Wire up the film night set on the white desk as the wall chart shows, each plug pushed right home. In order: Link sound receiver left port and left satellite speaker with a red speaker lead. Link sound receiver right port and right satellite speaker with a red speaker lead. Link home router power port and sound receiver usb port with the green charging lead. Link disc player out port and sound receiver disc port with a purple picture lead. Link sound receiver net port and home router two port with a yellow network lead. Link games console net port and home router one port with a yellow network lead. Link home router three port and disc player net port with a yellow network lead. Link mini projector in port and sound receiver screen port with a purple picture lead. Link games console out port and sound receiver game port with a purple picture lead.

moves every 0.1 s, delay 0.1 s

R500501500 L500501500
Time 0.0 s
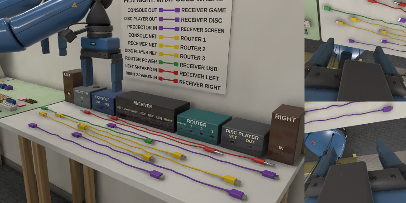C517 R468552443499600500581501442094e392519430 L405543544500600500582500442094e335506511

B501497500
B503490499
B505480499
B507471498
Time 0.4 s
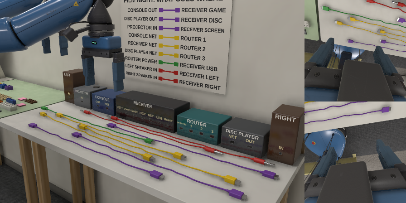C517 R470552443500600500581500442094e394519430 L407543543501600500582499442094e337506510

B509462497
B512454497
B513448497
B514443496
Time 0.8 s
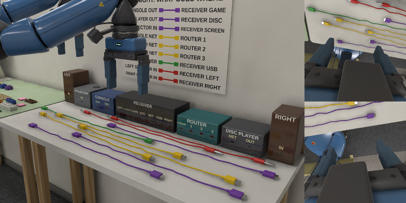C517 R488552434499600500581500441094e410519423 L425543535500600500581500441094e353506504

B515440495
B516439496
B515439496
B514441496
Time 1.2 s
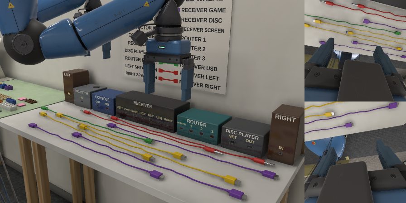C517 R513552422499600500580501440094e435519412 L452543524500600500580500440094e379506494

B514444496
B513448496
B511454497
B509463498
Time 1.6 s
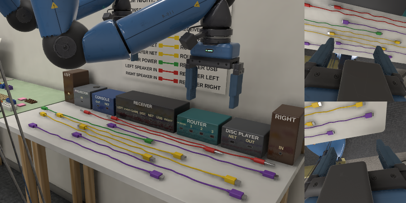C517 R537553411499600500579501439094e458519401 L477544513500600500580500439094e404506484

B508472498
B505480498
B502490499
hold
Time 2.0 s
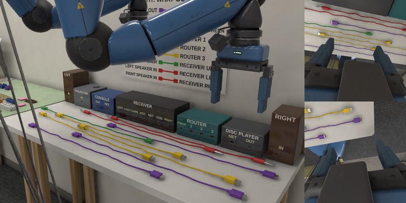C517 R548553405499600500579501439094e471519395 L489544508500600500579500439094e417506478

hold
hold
hold
hold
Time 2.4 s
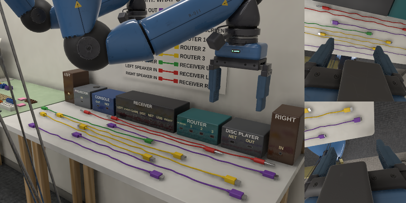C517 R546552406499600500579500439094e471519395 L487543508500600500579500439094e417506478

hold
hold
hold
hold
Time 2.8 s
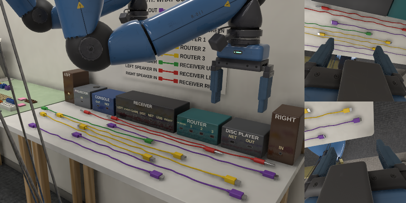C517 R547553405499600500579501439094e471519395 L488544508500600500579500439094e417506478

hold
R500506500e500505500 L500506500e500505500
R501514500e500512500 L501513500e500512500
R500521500e500518500 L500521500e500518500
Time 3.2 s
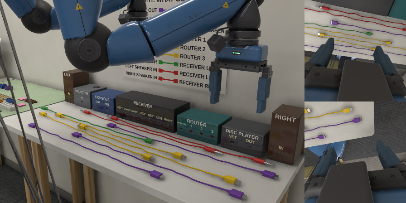C517 R547554405499600500579500439094e471520395 L488545508500600500579500439094e417507478

R500526500e499520500 L500526500e499521500
R500527500e498521500 L500527500e499521499
R499523500e499520500 L500524500e500521500
R499520500e500520500 L499521500e500520500
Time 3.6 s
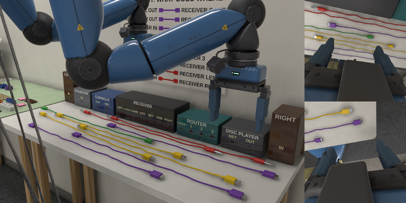C517 R547564405499600500579501439094e471528395 L488555508500600500579500439094e417516478

R500521500e500520500 L499521499e500520500
R500522500e500520500 L500521499e500520500
R500521500e500520500 L500521500e500520500
R500521500e500520500 L500521500e500520500
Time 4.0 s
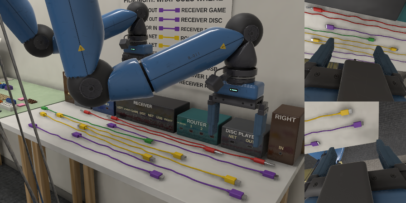C517 R547573405499600500579501439094e471537395 L488564508500600500579500439094e417525478

R500517500e502520500 L500517500e501519501
R500510499e502515500 L500510500e502514501
hold
hold
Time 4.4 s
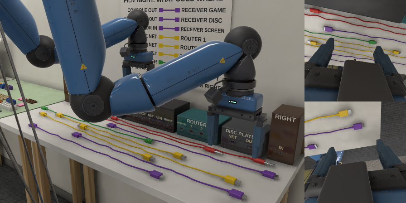C517 R547578405499600500579501439094e471545395 L488570508500600500579500439094e417533478

hold
hold
R500502502500501500460 L498503501500499500460
R500504510501506499460 L492505507500494500460
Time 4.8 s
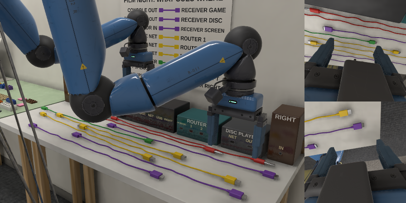C517 R547578405499600500579501439094e471545395 L488569508500600500579500439094e417533478

R500506518502513499460 L483507514500487500460
R499507527502519498460 L474510521501481500460
R499507534502523497460 L469512525501477500460
R499508535502525496465 L467514526501476499463
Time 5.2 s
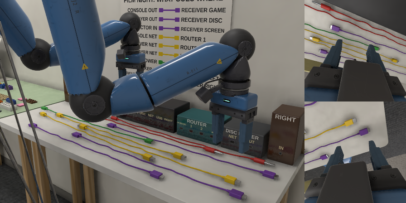C517 R547580415502600502563500422055e471545396 L479572515500600501591500458054e412535479

R499508534503525496500 L466515526501475499500
R498508534503525496500 L467515526501475500500
R498509534502525496500 L468514527501475501500
R499510534501526496500 L468514528501475501500
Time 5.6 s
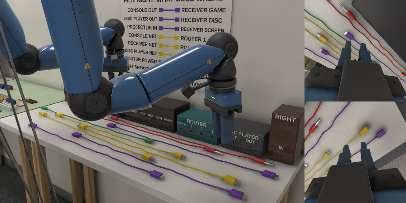C517 R546583430509600503529500404026e469546398 L465578527501600502600500495021e403539480

R500509535501526496500 L468514528501475500500
R500509535501525496500 L467514528501475500500
R499509535501525495500 L466513529501475501500
R498509534500525496500 L466514528501475501500
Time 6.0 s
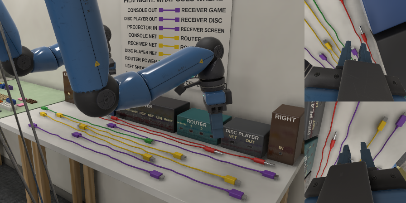C517 R546586445516599498491500400026e471545402 L450583539499600503594500534021e396540482

R499509533499526496500 L466516528501475501500
R499511532499525496500 L468519527501475501500
R499514530499524496500 L471521524502476501500
R500517524499520497500 L478522518501481501500
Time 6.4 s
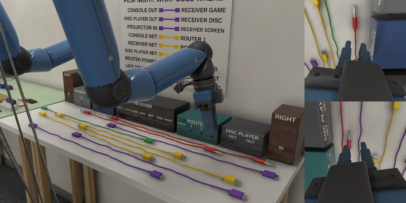C517 R546590459520597489454500411026e476543410 L436590551497600503574500567021e392541485

R500518516499514498500 L485521512501487500500
R500512507500508499500 L492513506501493500500
hold
hold
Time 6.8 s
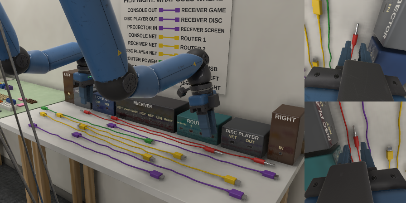C517 R546596466520597484438500422026e480541417 L430597556496600503561500579021e390540487

hold
hold
hold
R500503500 L501503500
R500504500 L501503500
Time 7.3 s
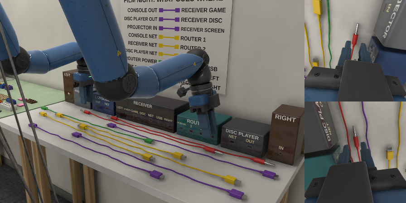C517 R546596465520597485438501421026e480541416 L430597556496600503562500579021e390540486

hold
hold
hold
R500511500500500500494 L499512500
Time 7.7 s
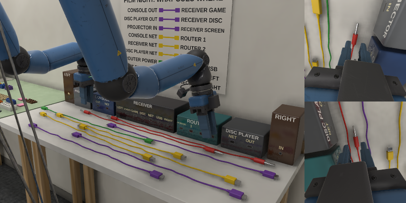C517 R546596465520597485438500421026e480541416 L430597556496600503562500579021e390540487

R500521499 L498522499
R499524499 L499524499
R499521500 L500520500
R500517500 L500517500
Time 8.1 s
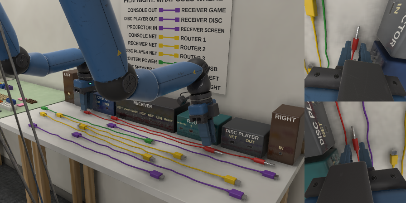C517 R545604465520597484438500421020e480541417 L430605556496600503562500579021e390540487

R500514500 L499514499501500500500
R500509500 L499507499503500503500
L500502498505500506500
L500500497506500507500
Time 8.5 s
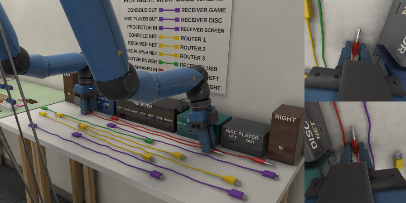C517 R546608465520597485438500421020e480540417 L430609556493600506562500579021e390540486

L500500497506500508500
L499500497506500508500
L499501497506500508500
L499502497506500508500
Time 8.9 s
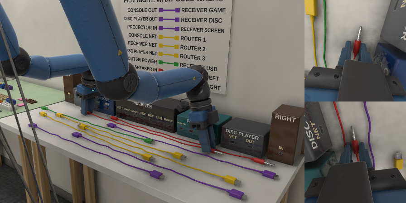C517 R546608465520597485438500421020e480540417 L429608554481597515562500579021e392541484

L499501498505500507500
L499501499503500504500
hold
L500502500
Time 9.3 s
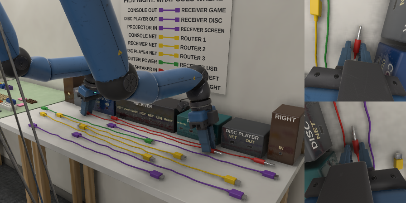C517 R546608465520597485438500421020e480541417 L429608553473594521562500579021e393541482

R499501500500500500480 L500502500500500500479
hold
R500502499
hold
hold
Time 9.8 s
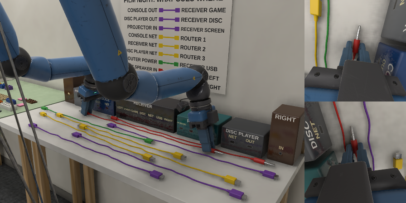C517 R545608465520597485438500421013e480541417 L429608553473594521562500579013e393541482

R500502500
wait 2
R495490504500496499500 L504493498500502500500
R490478508500492499500 L507483496500506500500
R483469512500489500500 L504475497500510500500
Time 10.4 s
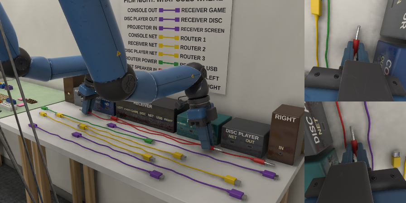C517 R544605466522597486442501419013e479541416 L431605553474594522564500577013e393541482

R477465517500486501500 L498470500500514500500
R470471522500483500500 L489471506500518500500
R464480527500481500500 L482476513500520500500
R459489529500480500500 L478483516500520500500
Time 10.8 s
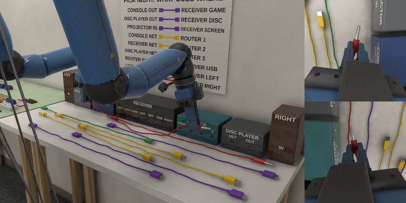C517 R533591475525597491462502408013e474542415 L428592554480594528580499560013e389543478

R457495529500480501500 L478490515500520501500
R457500529500480501500 L478495514500520501500
R458501530500480500500 L478498513500520500500
R456502530500480500500 L478500513501521500500
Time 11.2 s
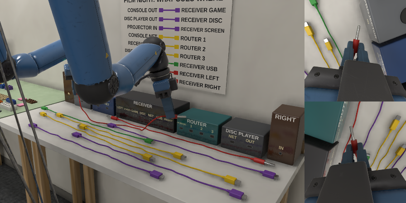C517 R514588488526597499492501400013e469543416 L418587561489594532595500532013e384544476

R454502531500480501500 L477501514501521500500
R454502530500480501500 L477502514500520500500
R454502529500480500500 L477502515500520500500
R454503529500480500500 L479503514500521500500
